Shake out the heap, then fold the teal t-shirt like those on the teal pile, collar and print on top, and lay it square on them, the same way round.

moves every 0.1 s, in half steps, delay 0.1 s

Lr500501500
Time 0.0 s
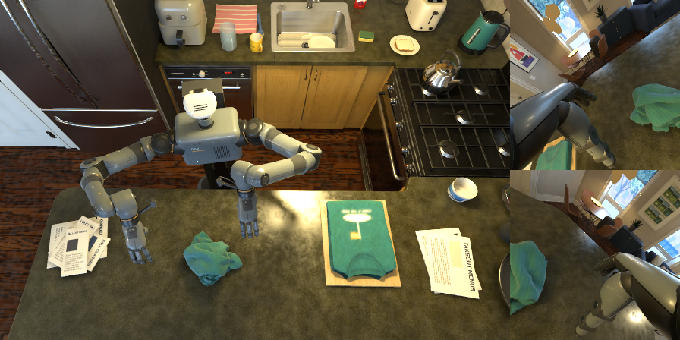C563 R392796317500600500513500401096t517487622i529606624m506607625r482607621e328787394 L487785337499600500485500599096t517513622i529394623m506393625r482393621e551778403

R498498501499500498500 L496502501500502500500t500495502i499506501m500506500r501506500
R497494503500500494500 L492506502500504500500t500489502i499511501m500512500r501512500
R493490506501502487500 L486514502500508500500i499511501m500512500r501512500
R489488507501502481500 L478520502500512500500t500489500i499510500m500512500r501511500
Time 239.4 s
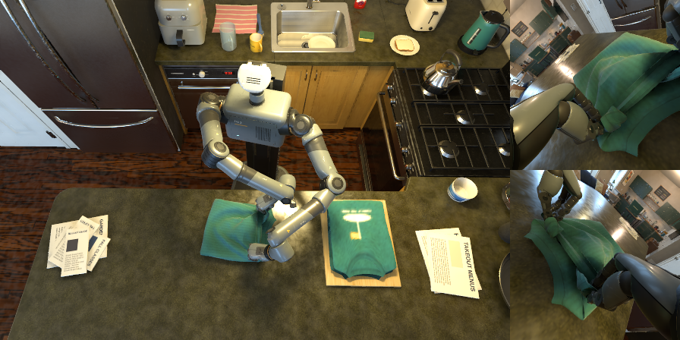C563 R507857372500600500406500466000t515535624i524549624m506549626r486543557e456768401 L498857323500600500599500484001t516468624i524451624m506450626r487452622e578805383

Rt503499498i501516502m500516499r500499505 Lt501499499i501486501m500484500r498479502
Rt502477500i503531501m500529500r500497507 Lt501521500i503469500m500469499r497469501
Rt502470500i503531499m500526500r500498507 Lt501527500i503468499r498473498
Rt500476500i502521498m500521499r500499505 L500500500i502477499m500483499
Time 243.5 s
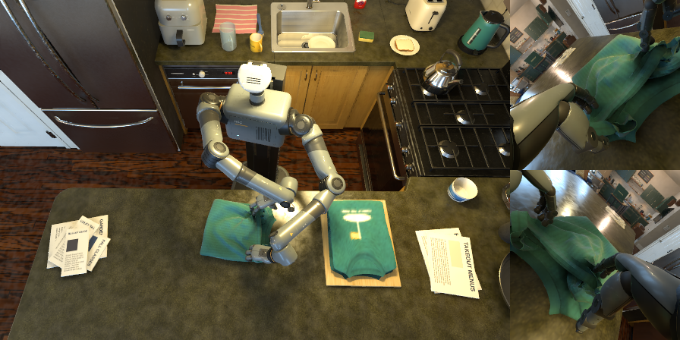C563 R506853372500600500401500485091t517493624i529601625m506600625r487540567e456769401 L502856320500600500597500477057t517490624i527416625m506416625r484416621e577805382

hold
hold
hold
R500502500
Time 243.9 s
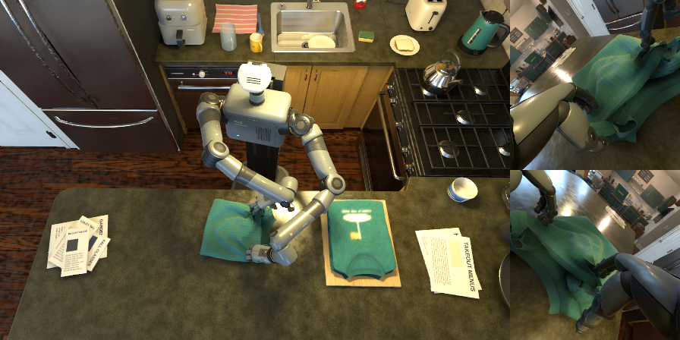C563 R506853372500600500401500485091t517493624i529601625m506600625r487540567e456769401 L502856321500600500597500477057t517490624i527416625m506416625r484416621e577805382

hold
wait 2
R500502500
R500506500
R501510502
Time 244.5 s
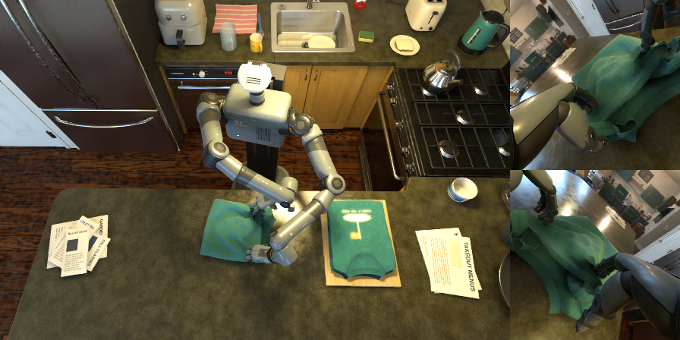C563 R506854372500600500401500485091t517493624i529601625m506600625r487540567e456769401 L501856321500600500597500477057t517490624i527416625m506416625r484416621e577805382

R500510500
R498510501
R498512501
R500512500500498500500
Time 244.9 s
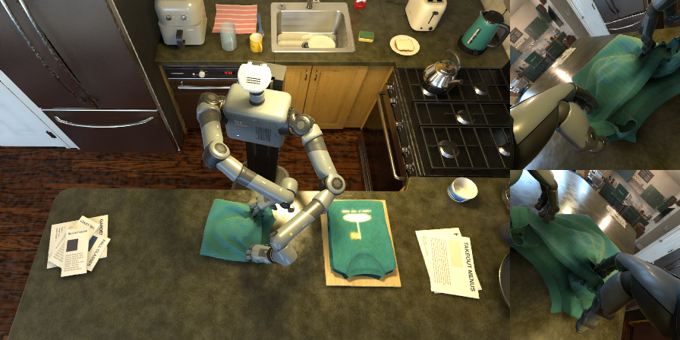C563 R506856372500600500401500485091t517493624i529601625m506600625r487540567e457770401 L502856321500600500597500477057t517490624i527416625m506416625r484416621e577805382

R500510500
R500510500
R500510500
R500508500
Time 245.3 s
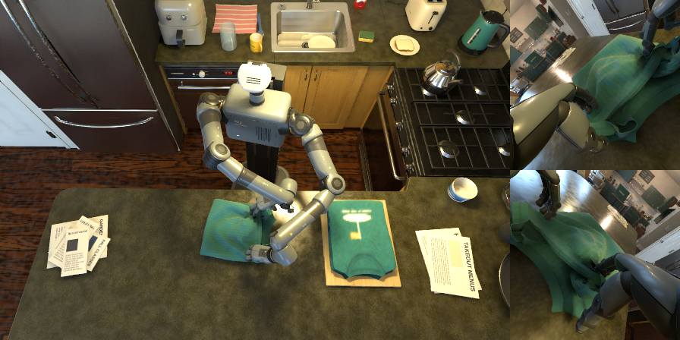C563 R506859372500600500401500484091t517493624i529601625m506600625r487540567e457772401 L501856321500600500597500477057t517490624i527416625m506416625r484416621e577805382

hold
hold
R501500502
hold
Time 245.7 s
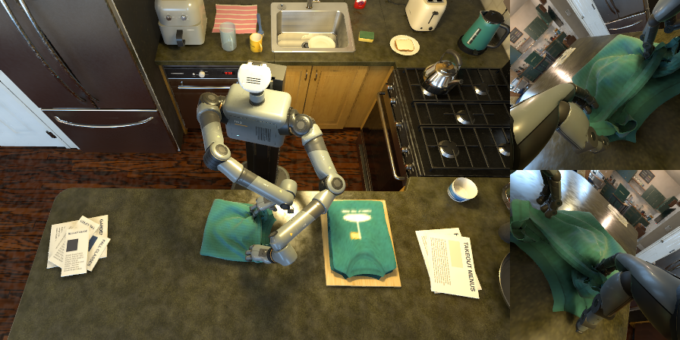C563 R506860372500600500401500484091t517493624i529601625m506600625r487540567e458772401 L501856321500600500597500477057t517490624i527416625m506416625r484416621e577805382

hold
R504500501t500501500i500498500m500498500
R511500501t500507500i499493500m500493500
R513500503t500511500i499488500m500488500
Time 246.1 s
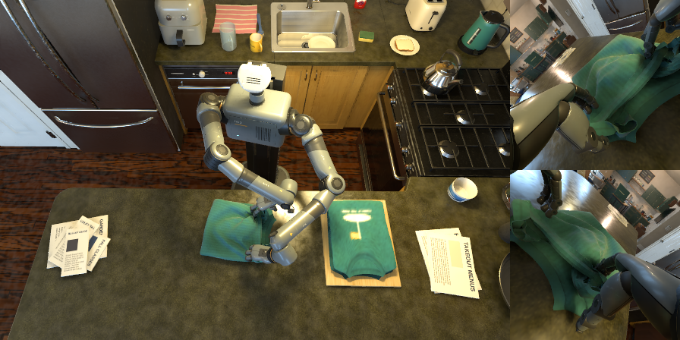C563 R507860373500600500401500484089t517494624i528599625m506599625r487540567e458772401 L501856321500600500597500477057t517490624i527416625m506416625r484416621e577805382

R513500503501502502500t500511500i499488500m500488500
R513500503t500510500i499490500m500494500
R511502503500500500500t500503500i500495500m500495500
R507500502t500503500i500497500m500496500e502508499
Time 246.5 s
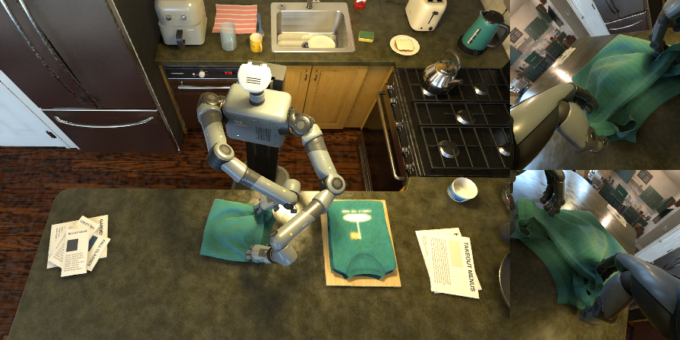C563 R510860373499600500401499485063t517507624i527585625m506587625r487540567e461774401 L502856321500600500597500477057t517490624i527416625m506416625r484416621e577805382

R502500501t500502500m500498500e498508499
Rt501516499i499492500m500493499r500500498
Rt500501500i500499500m500499500r500501500
Rt500510499i499493499m500492499r500500499
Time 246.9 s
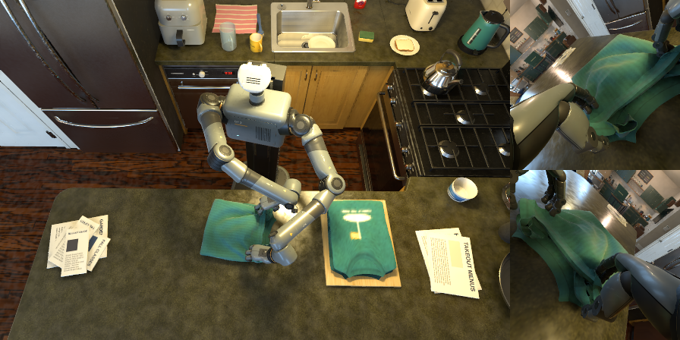C563 R510860373500600500401500485049t517516624i527581625m506581624r487540566e461775401 L501856321500600500597500477057t517490624i527416625m506416625r484416621e577805382

Rt499493500i500503500m500503501r500500501
Rt500495500i500504500m500503500
hold
hold
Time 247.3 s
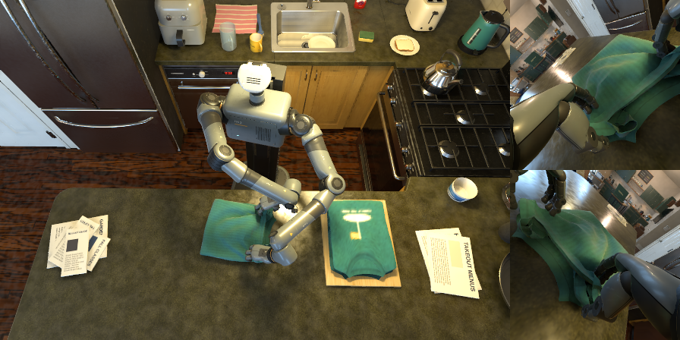C563 R510860373500600500401500485055t517512624i527583625m506583624r487540566e461775401 L501856321500600500597500477057t517490624i527416625m506416625r484416621e577805382

Ri500499500
Ri500499500
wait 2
L500508500e499496498
L502516499500502500500
L504518499
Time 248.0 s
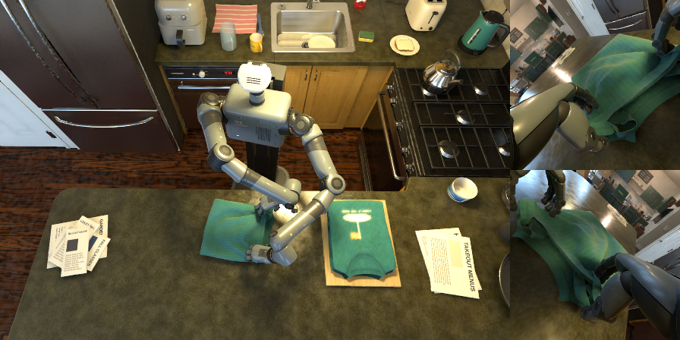C563 R510860373500600500401500485057t517510624i527584625m506583624r487540566e461775401 L502858321500600500597500477057t517490624i527416625m506416625r484416621e577804382

L502516499
L502510499
hold
hold
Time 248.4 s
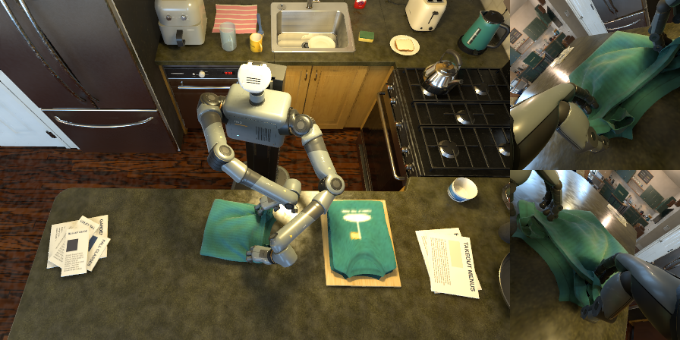C563 R510860373500600500401500485057t517510624i527584625m506583624r487540566e461775401 L502860320500600500597500477057t517490624i527416625m506416625r484416621e577805382

hold
R500502500 L500502500
R500506500 L500508500
R500510500e499516498 L501512502
R500512500e495522497 L500512500
R500512500e493520498 L500510500
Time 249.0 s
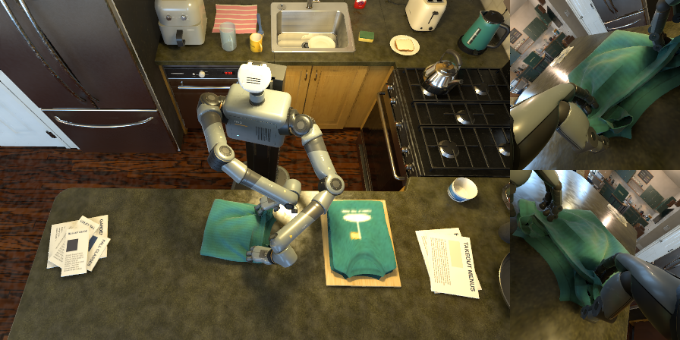C563 R510861373499600500401499485057t517510624i527584625m506583624r487540566e461776401 L502862320500600500597500477057t517490624i527416625m506416625r484416621e577806382

R500512500 L500512500
R500512500 L500514500
R500496500 L500498500
hold
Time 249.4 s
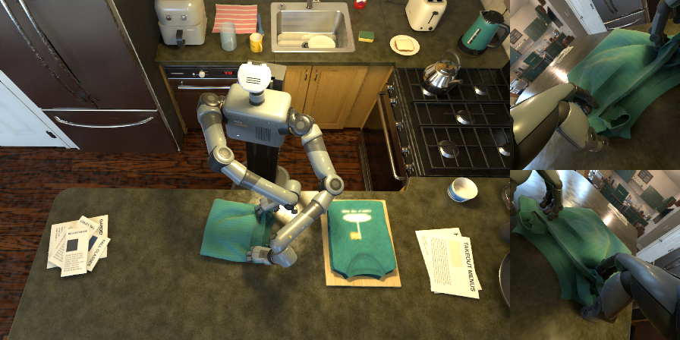C563 R510863373499600500401499485057t517510624i527584625m506583624r487540566e461779401 L502863321499600499597501477057t517490624i527417625m506417624r484416621e577807382

Rm500500501
L500502500
R500500500
hold
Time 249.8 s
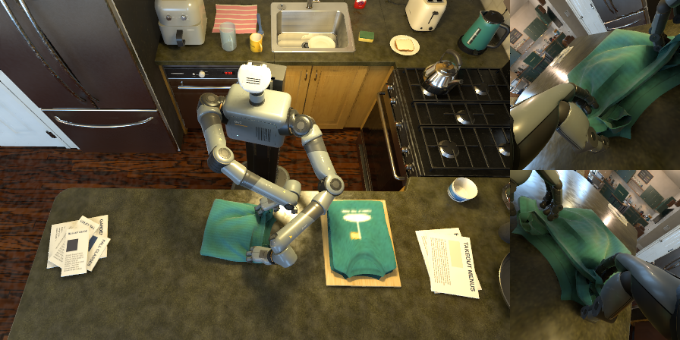C563 R510862373499600500401499485057t517510624i527584625m506583625r487540566e460779401 L502863320499600500597501477057t517490624i527417625m506416625r484416621e577807382

hold
R500502500
R500504500 L500504500
Rm500501499
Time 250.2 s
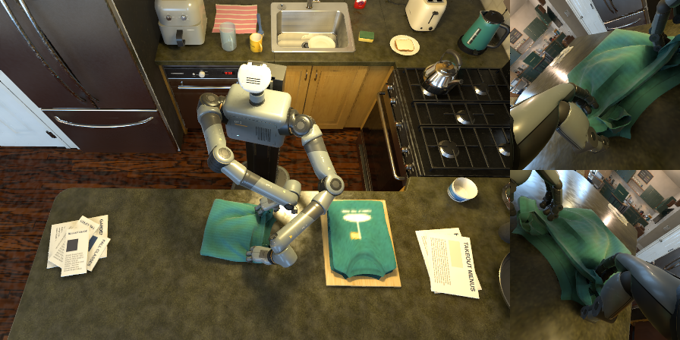C563 R510862373499600500401499485057t517510624i527584625m506583625r487540566e460779401 L502863320499600500597500477057t517490624i527417625m506416625r484416621e577807382

L502506499i500500501
hold
R500504500
hold
hold
